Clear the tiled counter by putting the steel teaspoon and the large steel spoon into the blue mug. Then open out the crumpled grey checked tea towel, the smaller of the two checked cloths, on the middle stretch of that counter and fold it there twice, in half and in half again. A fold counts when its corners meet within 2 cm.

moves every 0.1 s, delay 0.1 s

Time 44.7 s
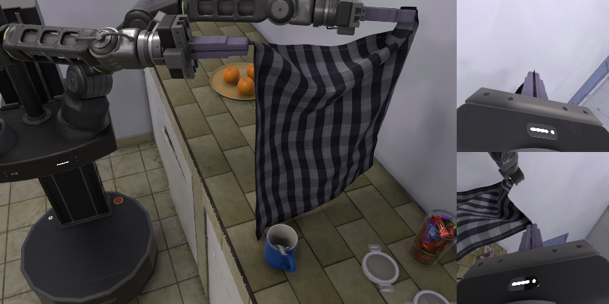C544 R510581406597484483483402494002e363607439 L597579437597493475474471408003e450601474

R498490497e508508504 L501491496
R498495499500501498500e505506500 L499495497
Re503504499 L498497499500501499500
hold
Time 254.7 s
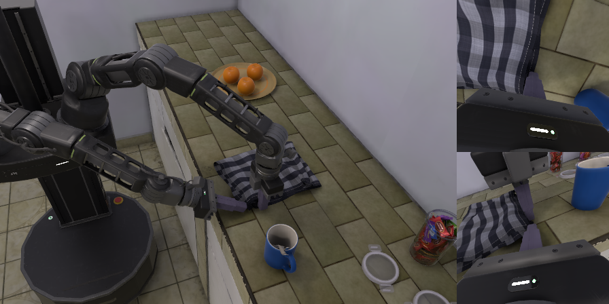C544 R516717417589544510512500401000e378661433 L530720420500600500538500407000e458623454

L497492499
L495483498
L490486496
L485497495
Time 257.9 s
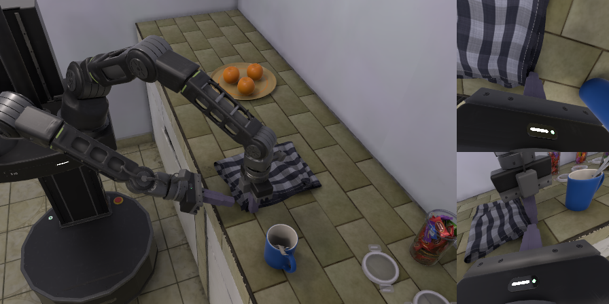C544 R507710416589545510511500401000e373639424 L522720417501600500537500407000e454617454

hold
L498495500
L500489501
L509482505
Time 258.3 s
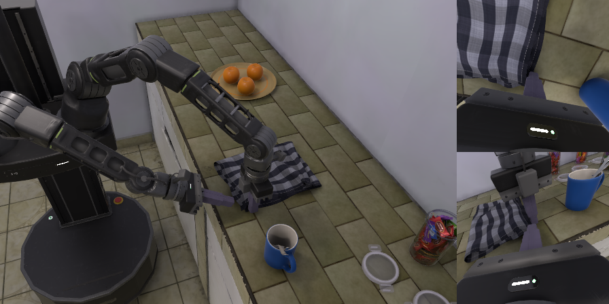C544 R507710416589545510512500401000e373639424 L522719417500600500537500407000e454617454

L516478509
L521476512
L524477513
L524478513
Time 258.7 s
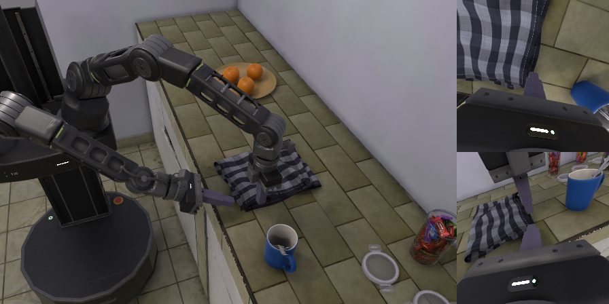C544 R507710416589545510512500401000e373639424 L529711420500600500538500407000e456618456

L521480512
L513486508
L504494504
hold
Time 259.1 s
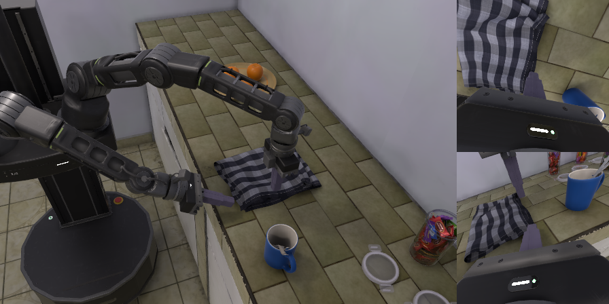C544 R507710416589545510512500401000e373639424 L538703424500600500537500407000e460624458

L499499501
hold
hold
R512503505500501499500 L508508509501502496500
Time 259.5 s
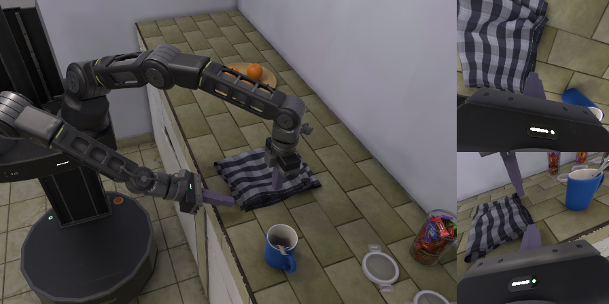C544 R507710416589545510512500401000e373639424 L539703425500600500538500407000e461625458

R524508508 L518517517502504492500
R524513509500501499500 L522521520502504491500
R517515508 L519518517501504492500
R508513506500501499500 L511510510501503495500
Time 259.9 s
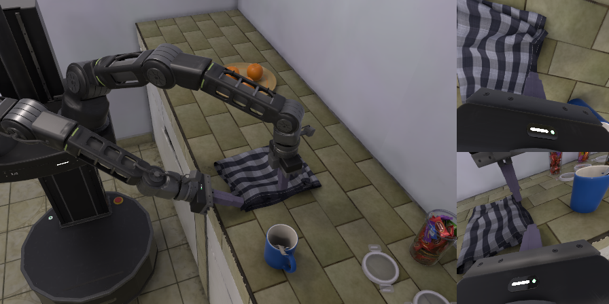C544 R515714418589544509511500401000e378651431 L546709430509600502533499406000e461625459

R501509504 L503503504500501497500
R498507500 L499500502
hold
hold
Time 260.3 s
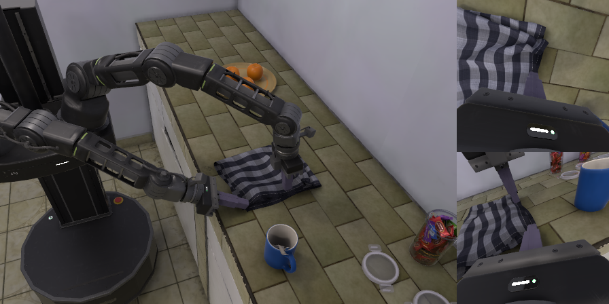C544 R518717419590543509510500400000e379661434 L549712433514599502531498405000e461624459

hold
hold
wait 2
L499498500
hold
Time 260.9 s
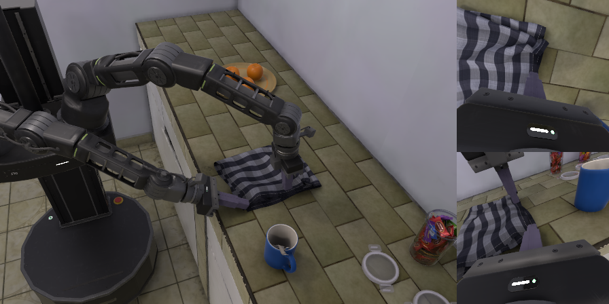C544 R518717419590542509510500400000e379662434 L549712433514599502531498405000e461624459

L499498500
hold
L499499500
hold
L504502503501500498500
L512508507501501495500
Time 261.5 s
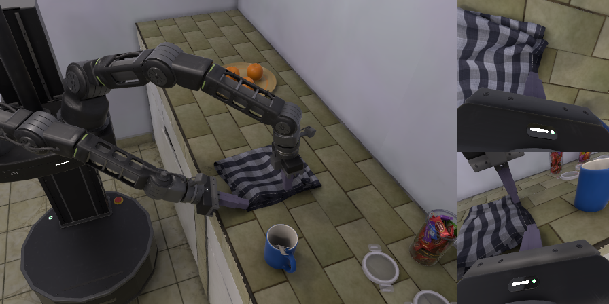C544 R518717419590542509510500400000e379662434 L549712433514599502531498405000e462625459

L518511509502501493500
L519510510502501492500
L519506508501501491500
L517502507501501492500
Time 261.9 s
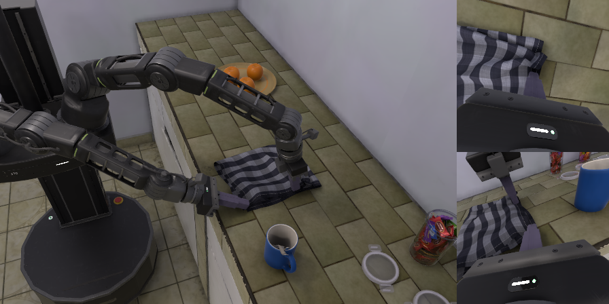C544 R518717419590542509510500400000e379662434 L557717437525597505529497404000e463627459

L516499506502501493500
L517499506502501493500
L517499506501501492500
L517498506501501492500
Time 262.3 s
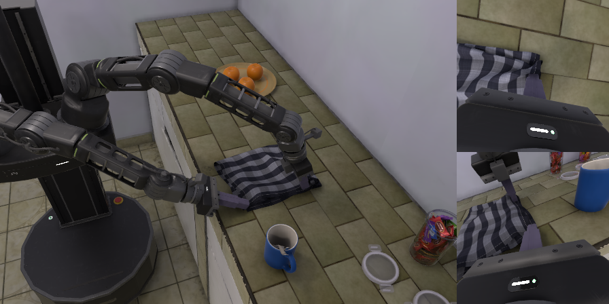C544 R518717419590542509510500400000e379662434 L565717439535593506528496404000e463629459

L517498506501500493500
L517498507501500494500
L516498507501500494500
L516498507501500493500
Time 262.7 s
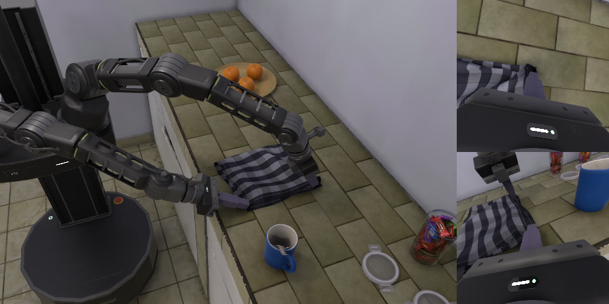C544 R518717419590542509510500400000e379662434 L573717442544590508527495404000e464632459

L512499505501500494500
L505499502
hold
hold
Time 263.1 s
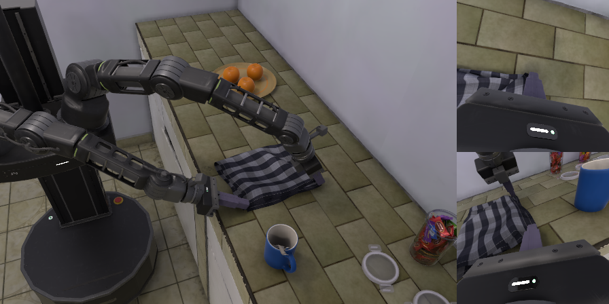C544 R518717419590542509510500400000e379662434 L577717443549587509526495404000e465634459

L500493501
L501486501
L501479500
L501475497
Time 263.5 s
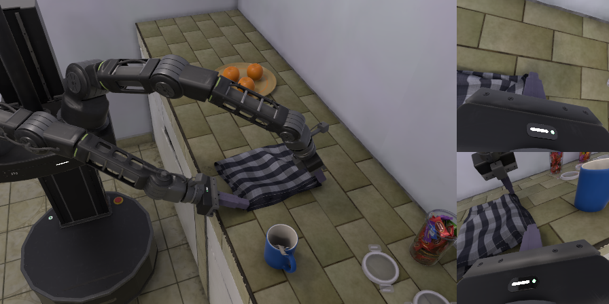C544 R518717419590542509510500400000e379662434 L578713443549586509526494404000e465633459

L500473496
L500473496
L499481498
L499492500
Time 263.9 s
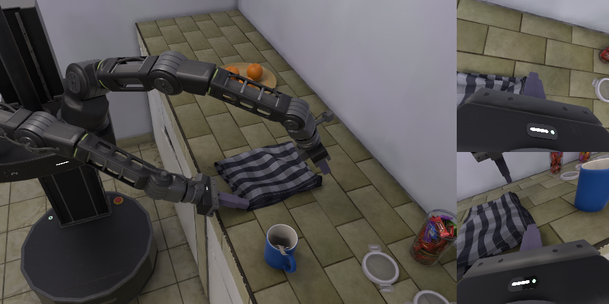C544 R518717419590542509510500400000e379662434 L578702442550586508526494404000e464631460

L499498500
hold
hold
hold
L488503517500500502500
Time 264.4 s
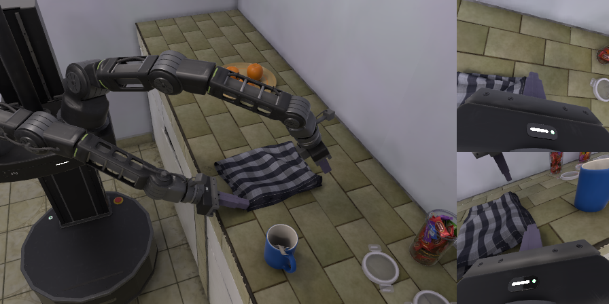C544 R518717419590542509510500400000e379662434 L578701441549586509526494404000e464630460

L476506534500501504500
L472506540500501505500
L472509537499501505500
L475514532500501504500
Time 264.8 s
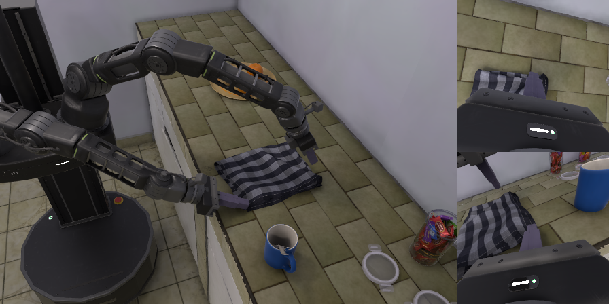C544 R518717419590542509510500400000e379662434 L569704455545589508526496403000e460618464

L478518526
L484521517500500501500
L489521508
L496516498
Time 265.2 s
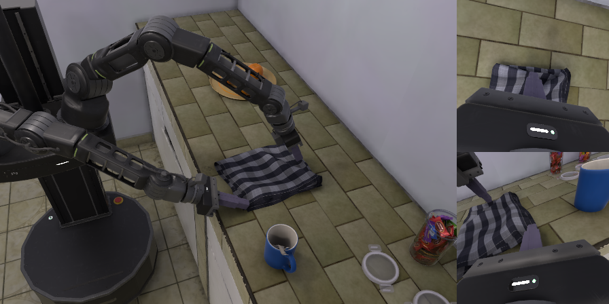C544 R518717419590542509510500400000e379662434 L561713464542590507525496403000e458612469

L503508489
L506502485
L507500484
L507499484
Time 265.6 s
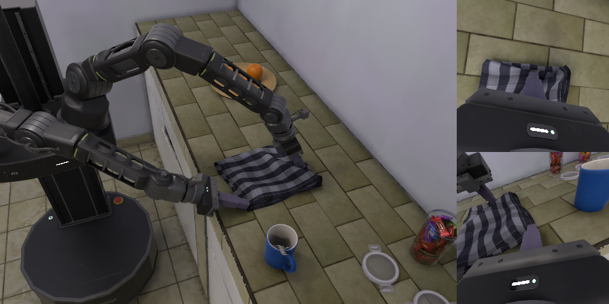C544 R518717419590542509510500400000e379662434 L563717460542590507525496403000e459615467

L507499484
L507499484
L507499485
L507499485
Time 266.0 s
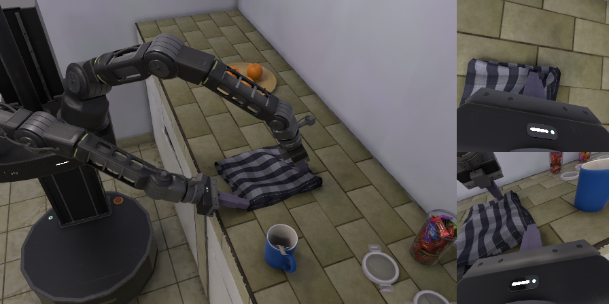C544 R518717419590542509510500400000e379662434 L567717452542590507525496403000e461621464

L507499484
L507498484
L508498485
L508497485
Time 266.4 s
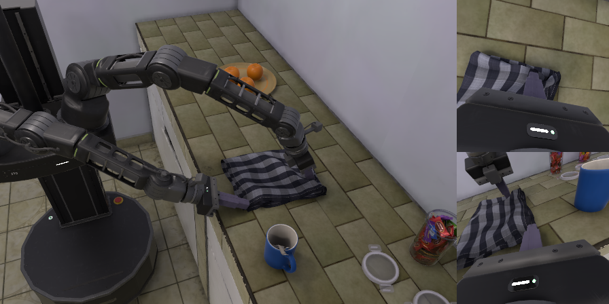C544 R518717419590542509510500400000e379662434 L570717445542591507525496403000e463627461

L507495485
L506486487
L505478491
L504470496
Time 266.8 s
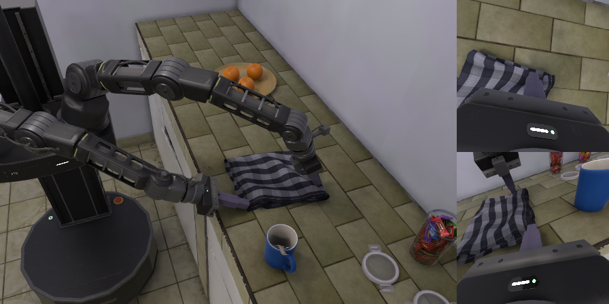C544 R518717419590542509510500400000e379662434 L574713439542590507525496403000e465634459

L502469499
L501478500
L500490501
hold
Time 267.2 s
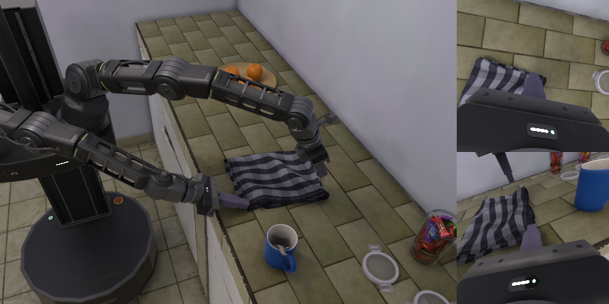C544 R518717419590542509510500400000e379662434 L575702438542590507525496403000e466635460

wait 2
L498499500
R495506501
R495502501
R493498500
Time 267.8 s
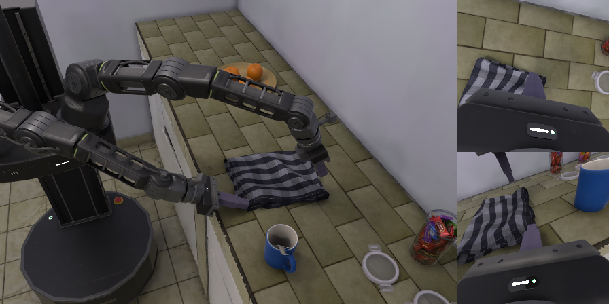C544 R518717419590542509510500400000e379662434 L575702438542590507525496403000e466635460

R489493499
R484488497
R477484498500500500500
R471483499e483460467
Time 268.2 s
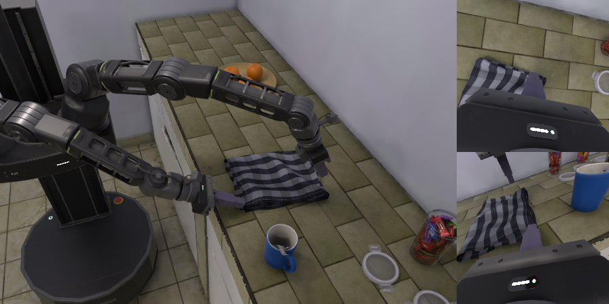C544 R514713418590543508509500400000e378651430 L575702438542590507525496403000e466635460

R470483500
R472485500
R481491500
R491497501
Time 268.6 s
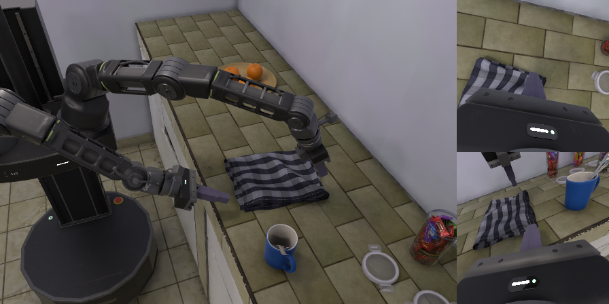C544 R502707417590543508510500400000e370632421 L575702438542590507525496403000e466635460

hold
hold
L498499501
hold
R496497500500500500540 L496496501500500500540
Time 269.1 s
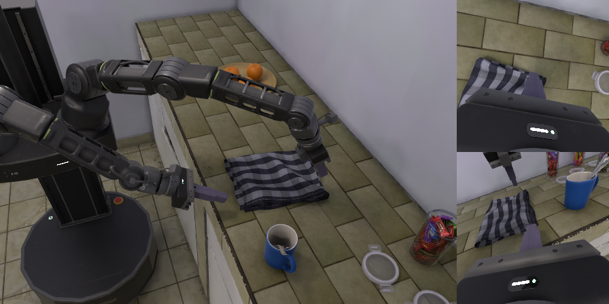C544 R502707417590543509510500400000e369632421 L575702438542590507525496403000e466635460

R481489499500501503540 L486481500500500500540
R466481498500502505540 L473465500500500501540
R458477499499502506540 L462462500499499504540
R457478499499502507540 L456471500498498508540
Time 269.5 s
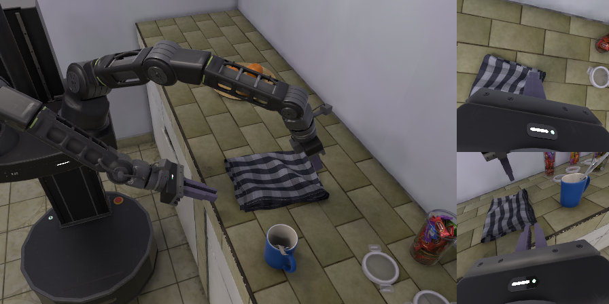C544 R492702416588548507507500400016e365622421 L568693438541591507525496403000e461623460

R459479498499502508540 L451480498498498512540
R459479497500502508500 L447486497498498515540
R458478497500502507500 L446488497497498516537
R458478499500502507500 L446488497497498516500
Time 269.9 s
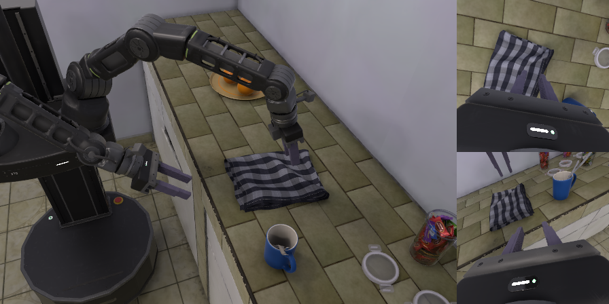C544 R475692415582557503504500400052e352605420 L547685437524597504528497404036e452608463

R459478500499502507500 L446488497497498517500
R463480498499501507500 L451489497497498516500
R476488499500501505500 L468493498498499510500
R489495499 L486497499
